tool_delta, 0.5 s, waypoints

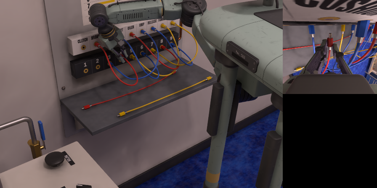R -87 660 1375, 32 87 37, 73 -47 49, 14. Base. Camera 1637, 0 53 85, 100 1 0

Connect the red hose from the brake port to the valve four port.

R504500548500500500486 B500500500
